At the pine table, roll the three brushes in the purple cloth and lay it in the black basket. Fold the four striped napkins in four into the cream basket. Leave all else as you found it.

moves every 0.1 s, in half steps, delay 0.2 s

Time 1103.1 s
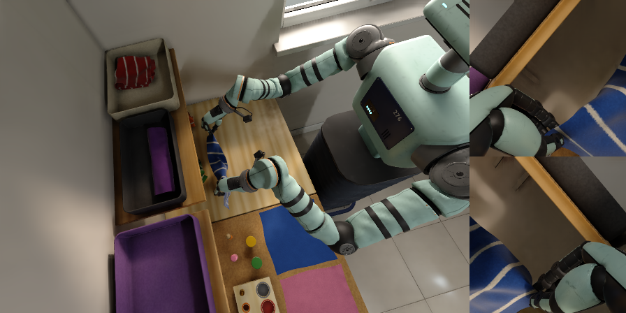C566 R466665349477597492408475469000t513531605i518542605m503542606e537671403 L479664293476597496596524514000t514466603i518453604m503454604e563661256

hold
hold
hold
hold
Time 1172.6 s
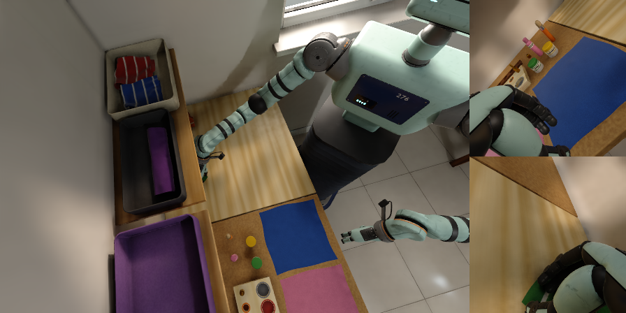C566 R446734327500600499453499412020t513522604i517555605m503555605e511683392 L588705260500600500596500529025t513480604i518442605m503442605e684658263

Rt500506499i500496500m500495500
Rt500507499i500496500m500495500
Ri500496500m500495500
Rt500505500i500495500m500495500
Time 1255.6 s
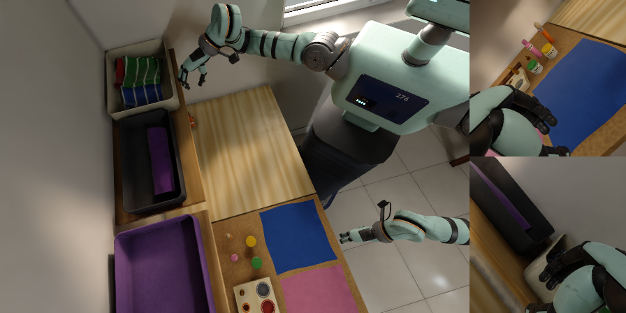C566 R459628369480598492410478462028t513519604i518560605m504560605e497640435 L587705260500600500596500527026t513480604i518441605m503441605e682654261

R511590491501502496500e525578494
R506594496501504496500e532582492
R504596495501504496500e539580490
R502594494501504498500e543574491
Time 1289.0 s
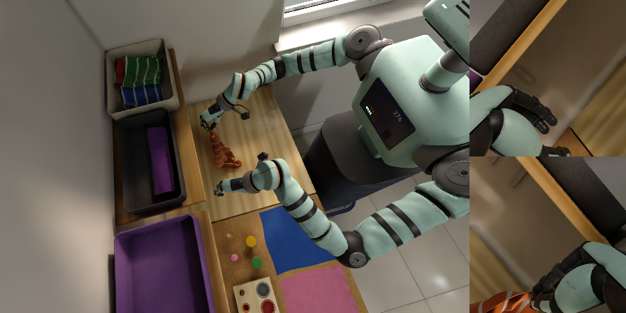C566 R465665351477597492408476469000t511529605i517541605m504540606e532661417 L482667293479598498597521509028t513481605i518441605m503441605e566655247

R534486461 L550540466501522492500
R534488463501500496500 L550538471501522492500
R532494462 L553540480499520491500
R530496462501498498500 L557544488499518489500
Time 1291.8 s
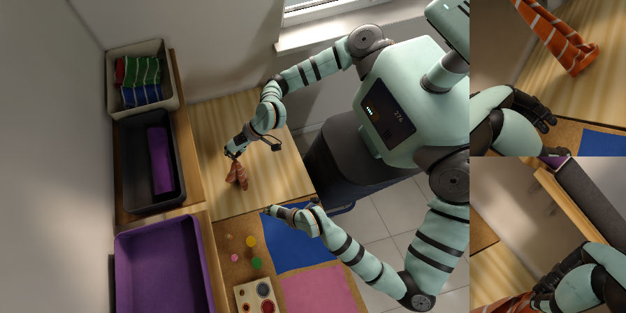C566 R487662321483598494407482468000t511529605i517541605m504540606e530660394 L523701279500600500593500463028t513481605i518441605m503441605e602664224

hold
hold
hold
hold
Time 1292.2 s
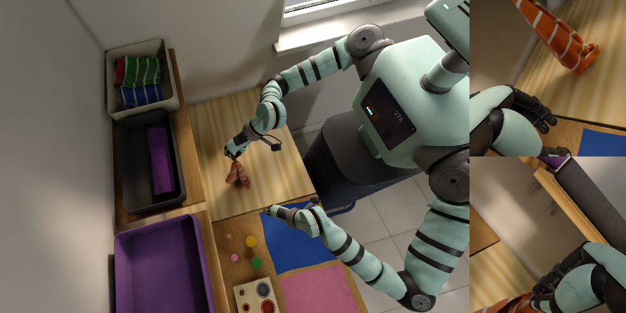C566 R487662321483598494407482468000t511529605i517541605m504540606e530660394 L523701279500600500593500463028t513481605i518441605m503441605e602664224

hold
hold
hold
hold
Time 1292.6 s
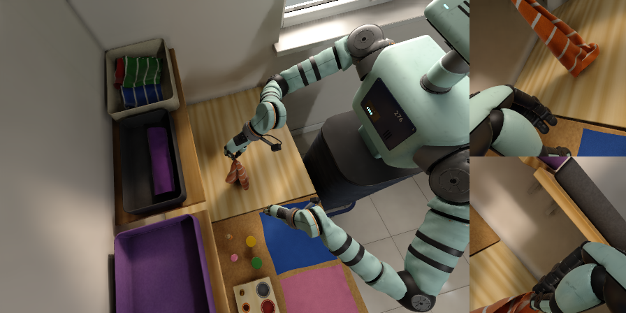C566 R487662321483598494407482468000t511529605i517541605m504540606e530660394 L523701279500600500593500463028t513481605i518441605m503441605e602664224

hold
hold
hold
hold
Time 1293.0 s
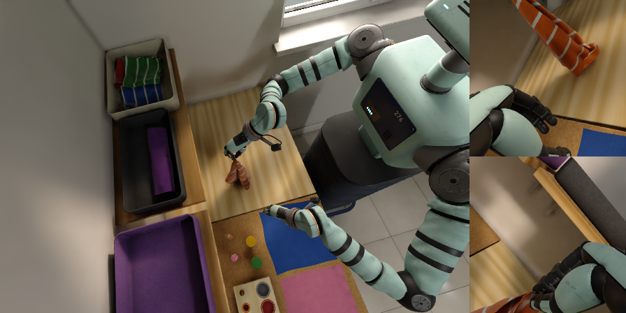C566 R487662321483598494407482468000t511529605i517541605m504540606e530660394 L523701279500600500593500463028t513481605i518441605m503441605e602664224

hold
hold
hold
hold
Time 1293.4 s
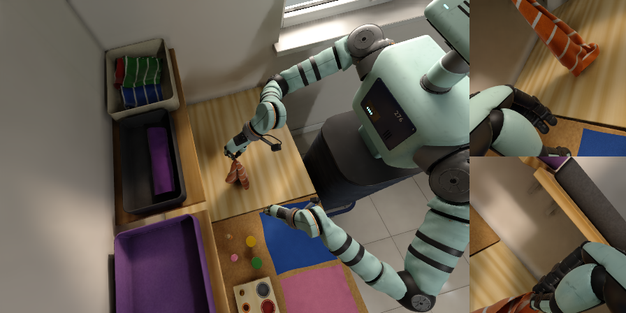C566 R487662321483598494407482468000t511529605i517541605m504540606e530660394 L523701279500600500593500463028t513481605i518441605m503441605e602664224

hold
hold
hold
hold
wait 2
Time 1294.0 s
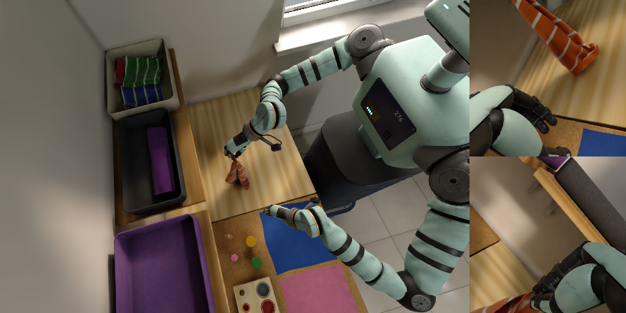C566 R487662321483598494407482468000t511529605i517541605m504540606e530660394 L523701279500600500593500463028t513481605i518441605m503441605e602664224

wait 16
R512498483501504498500
R522500461501510496500
R525502451501512496500
R521506456501512496500
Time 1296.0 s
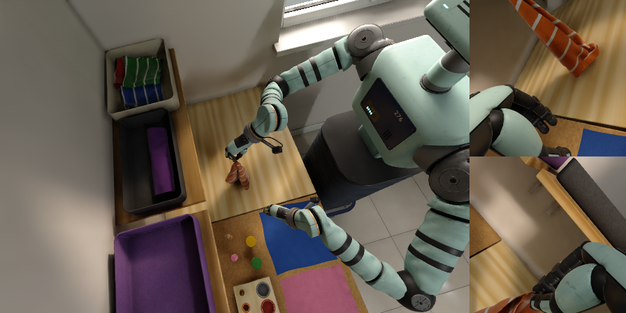C566 R488662318484599495406483470000t511529605i517541605m504540606e530660392 L523701279500600500593500463028t513481605i518441605m503441605e602664224

R510518478501512498500
R497532503500510500500
R491538514499510502500
R490538516499510502500
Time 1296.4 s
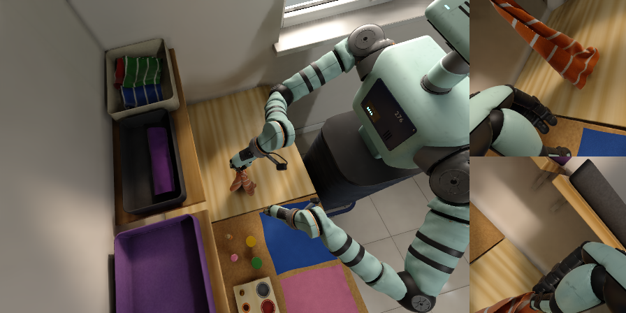C566 R491666310486599497403486478000t511529605i517541605m504540606e532660382 L523701279500600500593500463028t513481605i518441605m503441605e602664224

R489536521500506500500
R485530526e495506532
R483528532
R482530534
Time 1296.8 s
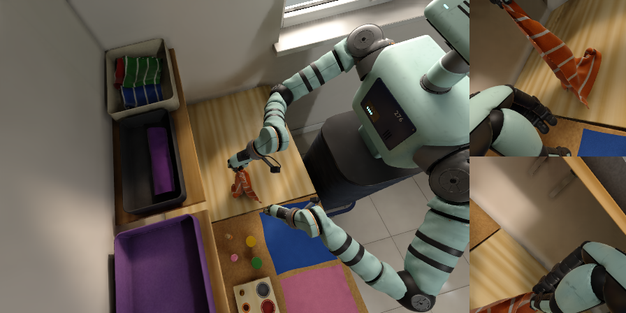C566 R488674314486599498402486484000t511529605i517541605m504540606e533664385 L523701279500600500593500463028t513481605i518441605m503441605e602664224

R483530532
R483530532
R483528530
R483530530498498499500
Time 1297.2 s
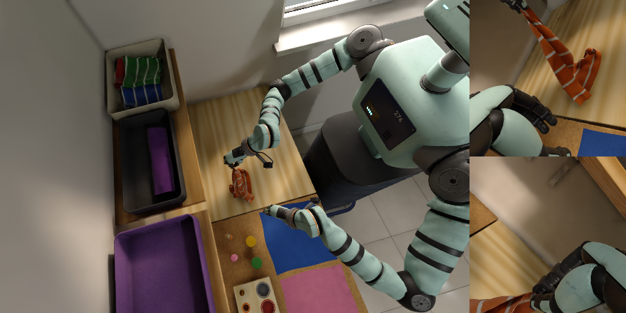C566 R484682321486599498402485484000t511529605i517541605m504540606e533666393 L523701279500600500593500463028t513481605i518441605m503441605e602664224

R484528528500496500500
R486526529500496500500
R485528531
R484528528500496500500
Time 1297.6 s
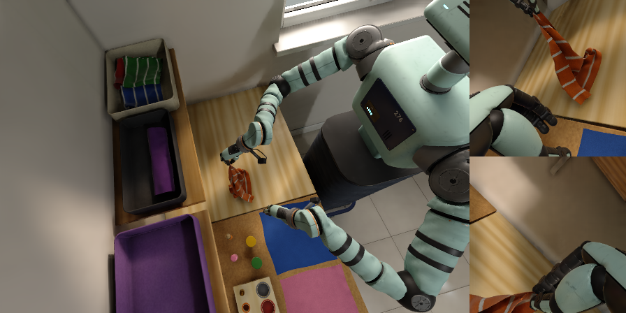C566 R480689327486599498403486482000t511529605i517541605m504540606e534667400 L523701279500600500593500463028t513481605i518441605m503441605e602664224

R484528528
R485528531500496500500e500498530
R487528532497496501500e502498530
R490530530498496499500
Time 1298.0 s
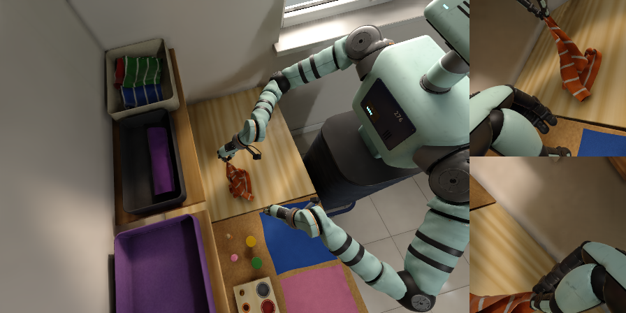C566 R476696333486599497403486480000t511529605i517541605m504540606e535668406 L523701279500600500593500463028t513481605i518441605m503441605e602664224

R490532530500494500500
R490532530500494500500
R490532530500494500500
R488532530500494500500
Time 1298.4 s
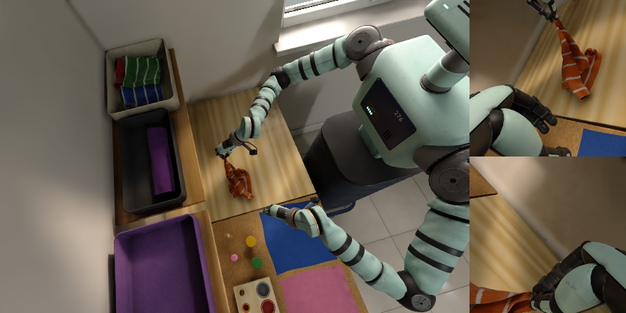C566 R473703340486599496404486476000t511529605i517541605m504540606e536669412 L523701279500600500593500463028t513481605i518441605m503441605e602664224

R488532530500494500500
R488530528
R494518517499498502500
hold
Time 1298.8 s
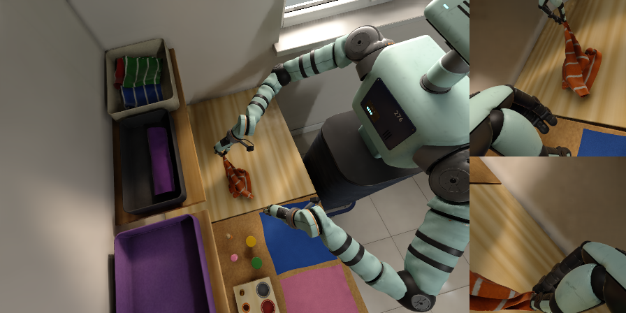C566 R470711346487599496405486472000t511530605i517541605m504540606e537669417 L523701279500600500593500463028t513481605i518441605m503441605e602664224

hold
hold
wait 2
L488512517501490503500
L476524532501478504500
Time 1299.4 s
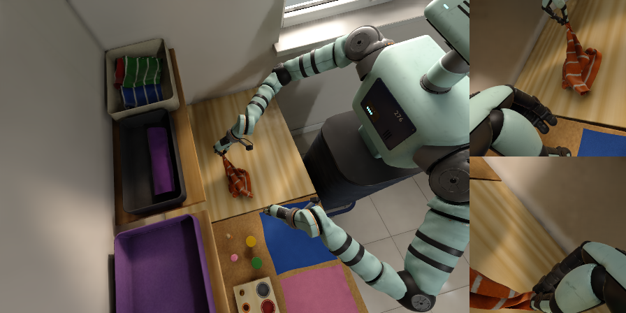C566 R470713347486599496405485471000t511530605i517541605m504540606e538670418 L523701279500600500593500463028t513481605i518441605m503441605e602664224

L473528537501472504500
L472528539501472504500
L472528539500472506500
L473528537500472506500
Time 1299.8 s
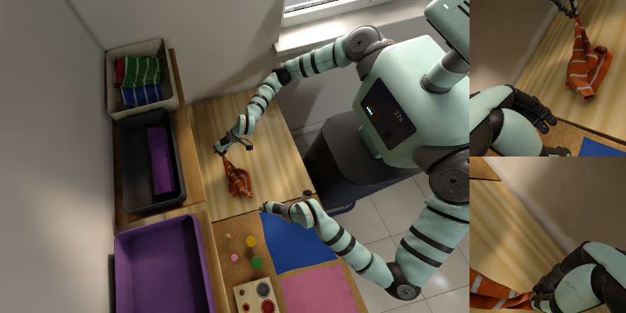C566 R470713347486599496405485471000t511530605i517541605m504540606e538670418 L519706284498600501597502476028t513481605i518441605m503441605e598670230

L474528538500472506500
L474528538500472506500
L480524533500474506500
L486520529499474504500
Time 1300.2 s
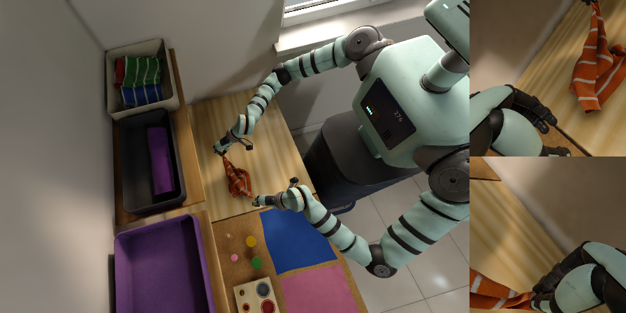C566 R469713347486599496405485471000t511530605i517541605m504540606e538670418 L512713292495600500600505496028t513481605i518441605m503441605e593679242

L489518526499474504500
L489518526499474504500
L490518524499474504500
L490516522499476504500
